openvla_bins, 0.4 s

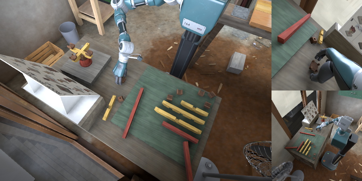R -90 -78 993, 1 47 88, -47 78 -42, 56, tips 15 11 124, 24 82 125, 7 83 125, -10 40 66, -21 39 60. Base. Camera 1707, 0 -47 -88

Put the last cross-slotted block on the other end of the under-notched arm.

128 131 132 128 128 128 143 128 131 128 128 126 128 128 126 129 128 128 128 128 128 128 128 128 128
